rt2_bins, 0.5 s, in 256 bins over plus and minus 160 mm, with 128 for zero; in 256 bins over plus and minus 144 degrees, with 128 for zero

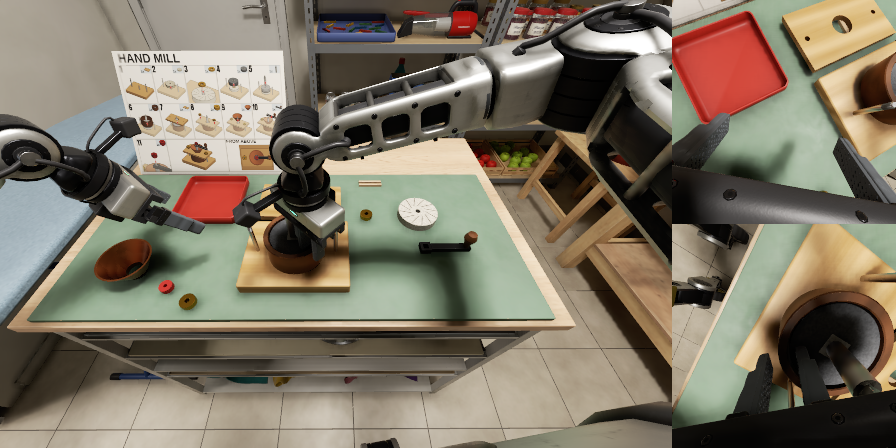R 389 -6 101, 0 0 -100, 79 61 0, 26. L 485 229 127, 33 -36 -87, -74 -68 0, 110. Base. Head -8 49. Camera 117 -11 474, 65 -9 -76, -14 -99 0

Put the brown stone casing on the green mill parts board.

0 128 128 128 128 128 128 255 128 128 128 128 128 128 0 128 128 128 128 128
